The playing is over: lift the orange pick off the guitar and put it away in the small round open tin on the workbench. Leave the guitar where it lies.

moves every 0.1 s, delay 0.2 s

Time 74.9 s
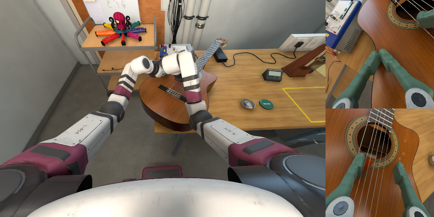C557 R536609371551573546579480443061e536599300 L506614388555561557562516423000e453591303

R506500501 L500512502
R507505501
R505509501
R502512502
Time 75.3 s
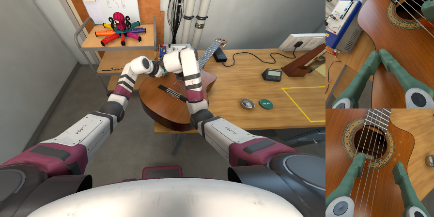C557 R538608370551573546580480443061e537600300 L506614388555561557562516423000e452591303

R500511504
R499510504
R497508506
R495507508
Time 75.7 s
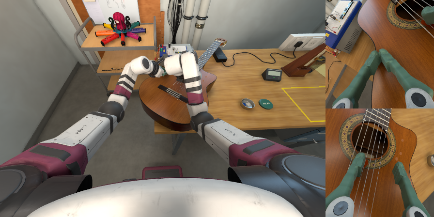C557 R538611370551572546580480443060e538601299 L506614389555561558562516423000e452591303

R495505507
R497505504
R500504502
R503504499
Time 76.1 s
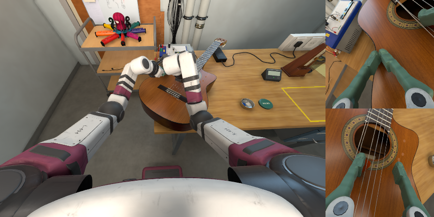C557 R537612371551572546579480442060e536601299 L505614389554561558562517424000e452591304

R505504497
R506504495
R508504494
R509504493
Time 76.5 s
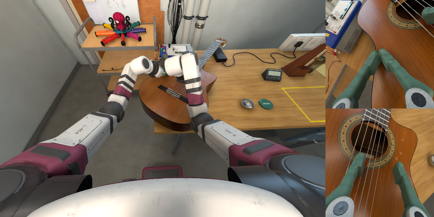C557 R539612369551572547580481443061e537602298 L506614388555561557562516423000e452591303

R507504495 L499512502
R506504498 L499512502
R506504499 L499512502
L500512502
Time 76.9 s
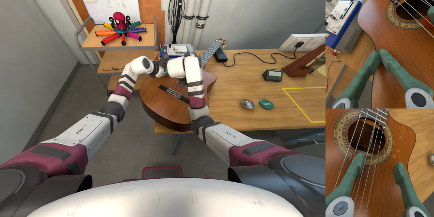C557 R541612367550572547580481443062e539604296 L506614388555561557562516423000e453591303

hold
hold
R502503505
R499501509
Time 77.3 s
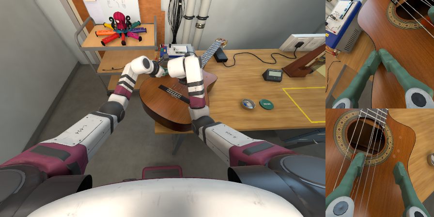C557 R541612367551572547580481443062e540604296 L507614388555561557562516423000e453591303

R500498510500499501500
R501495509502497502500
R500494508503497503500 L500512502
R498496509503497503500 L500512502
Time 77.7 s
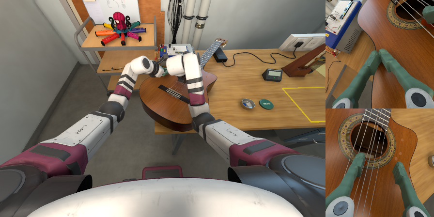C557 R540611370549573548581482444061e539602298 L506614388555561557562516423000e453591303

R496501510503497503500
R495506508503497504500
R497510506
R499512504
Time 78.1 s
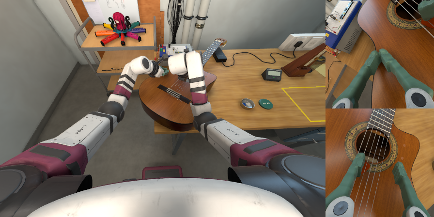C557 R538610372543573554584490447061e541602298 L506614388555561557562516423000e452591303

R500513503
R500512503
R497510505
R494509507
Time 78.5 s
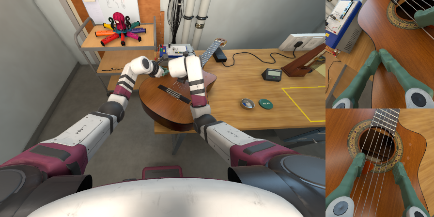C557 R537613373542572555585492447061e541604297 L506614389555561558562516424000e452591304

R495508506498499499500
hold
R501508502
R504508500
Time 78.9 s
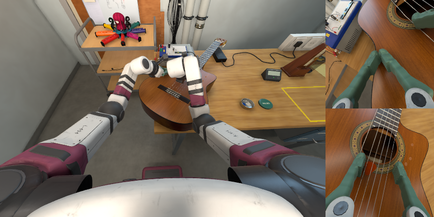C557 R536613374542572556584491447059e539603298 L505614389554561558562517424000e452591304

R505507499
R507507498
R507506497
R507506497
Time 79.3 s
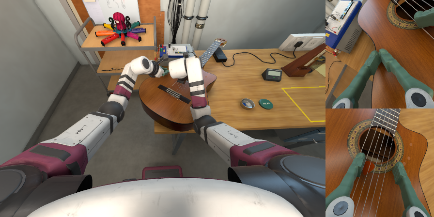C557 R537613373541572556585492448061e541604296 L506614389555561558562516424000e452591304

R508506496 L499512502
R510505496 L499512502
R509505497
L500512502
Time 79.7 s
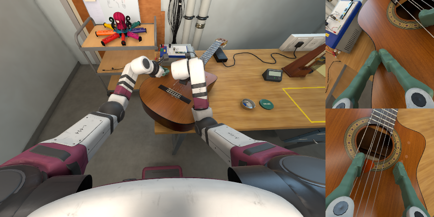C557 R540613370541572556585492448062e543606295 L506614388555561557562516423000e453591303

hold
hold
R502504505
R497501510
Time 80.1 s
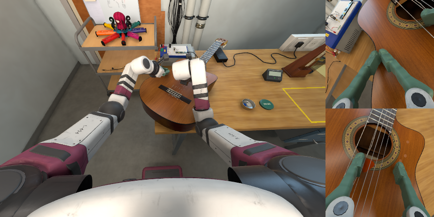C557 R540613370541572556585492448062e544606294 L507614388555561557562516423000e453591303

R497497509
R499493506
R502492503
R504494501 L500512502
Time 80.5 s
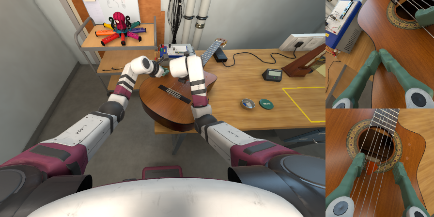C557 R538612373542572555585490448061e542604297 L506614388555561557562516423000e453591303

R507500501
R509505503
R507509504
R503512504
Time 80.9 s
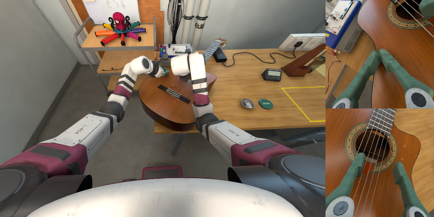C557 R540609372542572555585490448061e543603298 L506614388555561557562516423000e452591303

R500512503
R499511503
R496509505
R494508507
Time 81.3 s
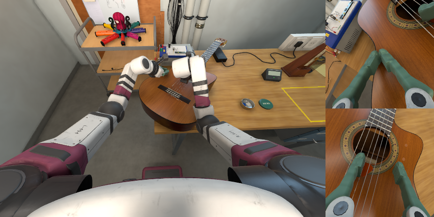C557 R540612373542572555585491448061e544604297 L506614389555561558562516424000e452591303

R495507506
hold
R500507502
R503507500
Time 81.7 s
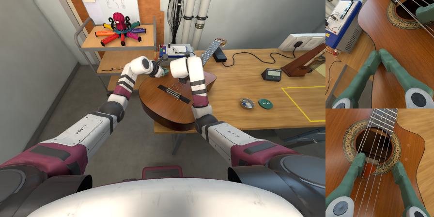C557 R539613374542572555584491447059e542604297 L505614389554561558562517424000e452591304

R504507499
R504506498
R505506496
R505506494
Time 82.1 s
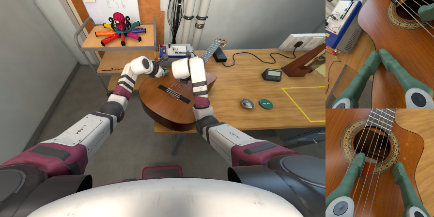C557 R540613372542572556585492447061e543605296 L506614389555561558562516424000e452591304

R505505492
R506505493 L499512502
R507505497
L499512502
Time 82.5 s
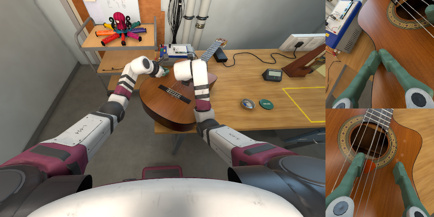C557 R542613369541572556585492448062e544607294 L506614388555561557562516423000e453591303

L500512502
hold
hold
R500504503
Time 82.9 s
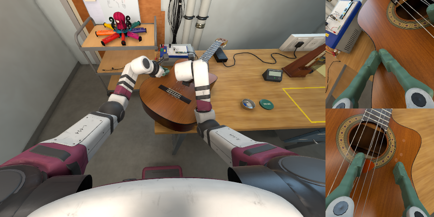C557 R542613369542572556585492448062e545607293 L507614388555561557562516423000e453591303

R495501507
R496497507
R498493505
R501492503 L500512502
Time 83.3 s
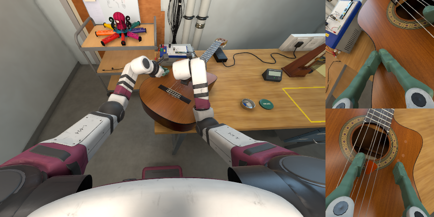C557 R540612370542572555584491447061e544606295 L506614388555561557562516423000e453591303

R504494501 L500512502
R508500501
R510505503
R506509504
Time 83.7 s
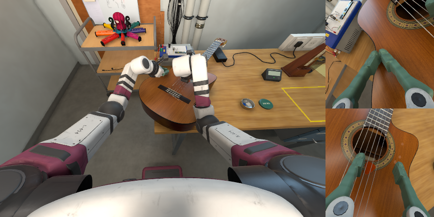C557 R541609370542572555585490448061e544605297 L506614388555561557562516423000e452591303

R501512503
R500512503
R499511503
R497510505
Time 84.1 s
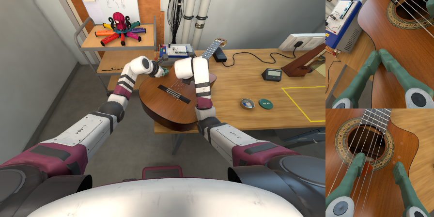C557 R543612370542572555585491448061e545606295 L506614388555561557562516423000e452591303

R495509508
hold
hold
R500507503
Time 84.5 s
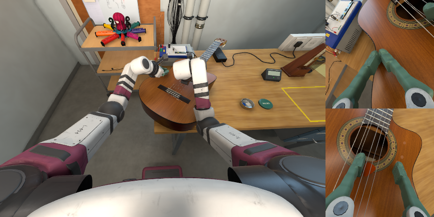C557 R541613372542572556585491447059e544606296 L505614389554561558562517424000e452591304

R503507501
R505507499
R506507498
R506506497
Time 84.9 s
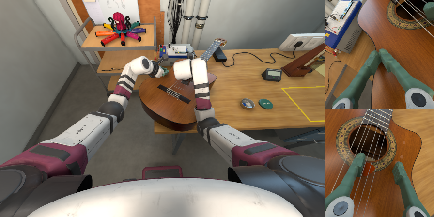C557 R542613371542572556585492448060e544606295 L505614389555561558562517424000e452591304

R506506495
R506505494 L499512502
R507505494
R507505496
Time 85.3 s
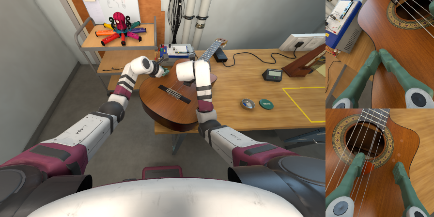C557 R544613368541572556585492448062e546608293 L506614388555561557562516423000e453591303

R505505499
R500503504
R495500508
R496496508 L500512502
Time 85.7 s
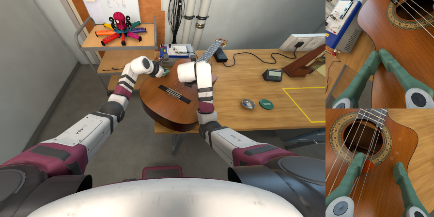C557 R545613367541572556585492448062e547608292 L506614388555561557562516423000e453591303

R499492505 L500512502
R502492503 L500512502
R504495501 L499512502
R506500501
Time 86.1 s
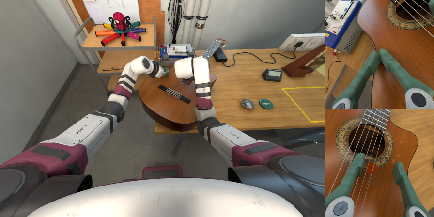C557 R543610369542572555585490448061e545606295 L506614388555561557562516423000e453591303

R508505503 L500512502
R506510503
R502512503
R500512503
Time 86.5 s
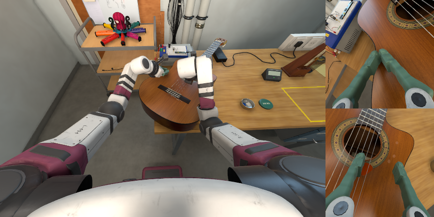C557 R545610368542572555585490448061e547606296 L506614388555561557562516423000e452591303

R500511504
R498508505
R496507507
R496506507
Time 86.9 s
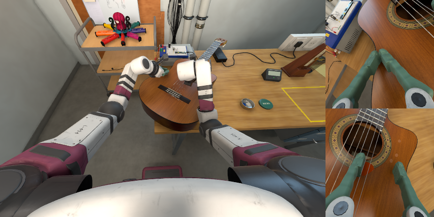C557 R545613369542572556585491448060e547607294 L506614389555561558562516424000e452591304

R498506505
R501506502
R503506500
R505506499
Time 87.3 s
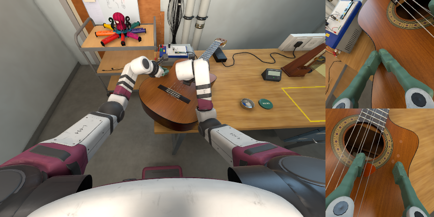C557 R544613370542572555585491447060e546607295 L505614389554561558562517424000e452591304

R505506499
R506506497
R507505495
R507505494 L499512502
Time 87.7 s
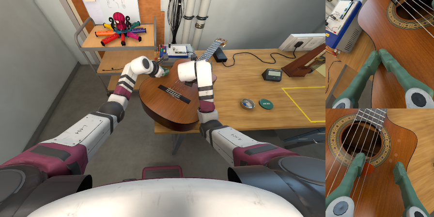C557 R546613368542572556585492448061e548608294 L506614388555561557562516423000e452591303

R507505494
R506505496
hold
hold
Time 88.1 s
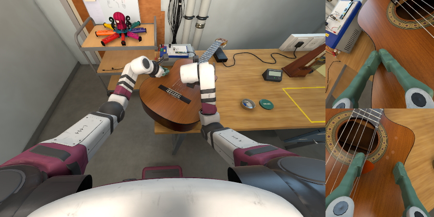C557 R547613365541572556585492448062e549609291 L506614388555561557562516423000e453591303

R500502504
R495500508 L500512502
R496496508
R499492505
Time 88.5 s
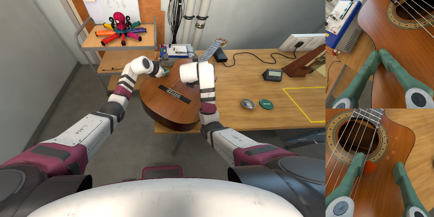C557 R546613367542572555585491447062e549609292 L506614388555561557562516423000e453591303

R502491503 L500512502
R504495501 L500512502
R506500501 L500512502
R507505502
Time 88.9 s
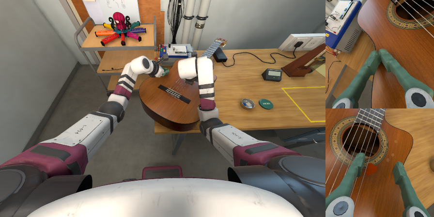C557 R545609367542572555585490448061e548606295 L506614388555561557562516423000e452591303

R504510503
R502513503
R500513503
R499510503
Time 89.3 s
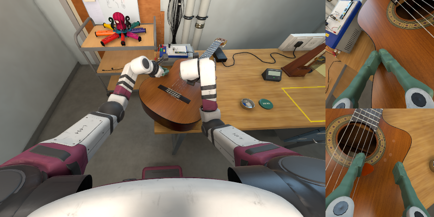C557 R547612367542572555585490448061e549608294 L506614388555561557562516423000e452591303

R502508501
R506507499
R507506497
R507505495
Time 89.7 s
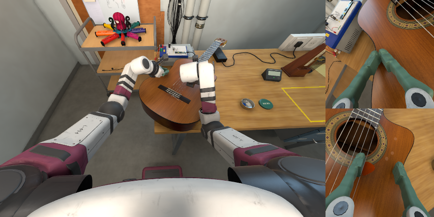C557 R547613367542572556585491448061e549609293 L506614388555561558562516423000e452591303

R508505494
R508505494 L499512502
R507505496
R505504498
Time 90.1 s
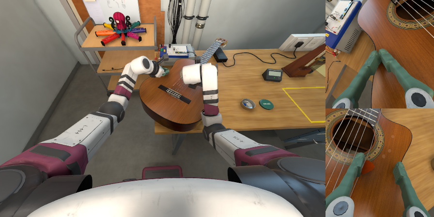C557 R549613364542572556585492448062e551610291 L506614388555561557562516423000e453591303

R499503502
R494500505
R494496504 L500512502
R497493502 L500512502
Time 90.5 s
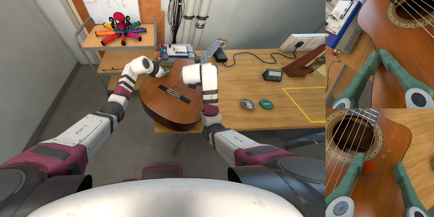C557 R548613365542572555585491447062e551610291 L506614388555561557562516423000e453591303

R500492500 L500512502
R502495498 L500512502
R503500498 L500512502
R504505497
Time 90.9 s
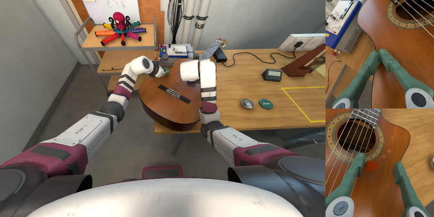C557 R547609364542572555585490448061e549608293 L506614388555561557562516423000e453591303

R504509499
R503511502
R501511504
R499510504
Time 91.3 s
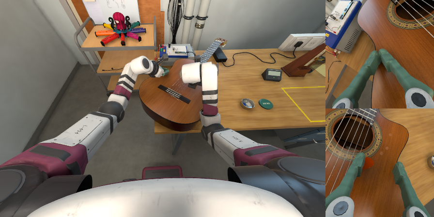C557 R548611362542572555585490448061e549610291 L506614388555561557562516423000e452591303

R497507505
R495506506
R496506507
hold
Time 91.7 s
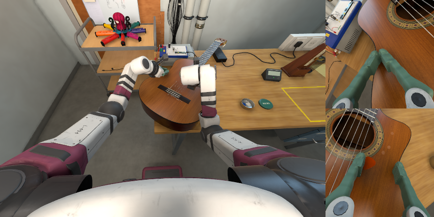C557 R547613363542572555585491448060e548611290 L505614389554561558562517424000e452591304

hold
R500505501
R502505498
R503504497
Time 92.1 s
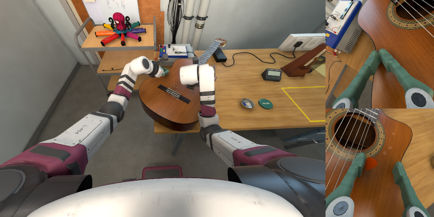C557 R547613363542572556585491447060e548611290 L505614389555561558562517424000e452591304

R504504496
R505504496
R506503496
R507503498 L499512502
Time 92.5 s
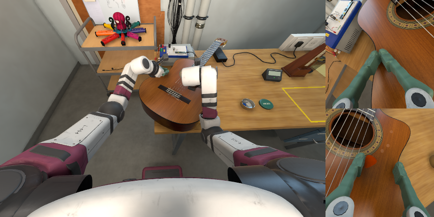C557 R548613361542572556585491447061e549611289 L506614388555561557562516423000e452591303

R508503499
R508503500
R508503501
R508503502
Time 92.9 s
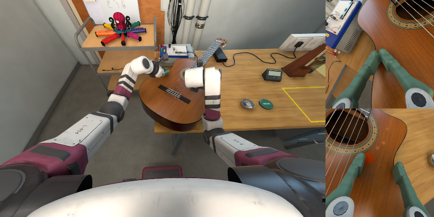C557 R551613359542572555585491448061e551612288 L506614388555561557562516423000e452591303

R508503502
hold
hold
hold
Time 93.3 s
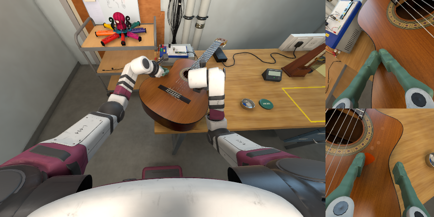C557 R554613358542572555585491448061e555612288 L506614388555561557562516423000e452591303

R500498505502502501500
R499495506505503502500
R502497509508504503500
R507502511509504504500 L500512502
